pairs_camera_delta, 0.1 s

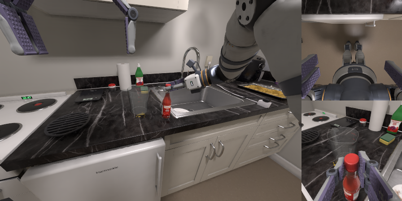R 86 -61 485, -76 15 64, 55 -37 75, 26. L -98 -72 156, 0 90 45, 96 -12 25, 120. Camera 331, 0 -90 -44

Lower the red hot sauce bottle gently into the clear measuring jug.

R: position x=-1 y=-3 z=-1 grip=-25 | L: position x=+0 y=+0 z=+0
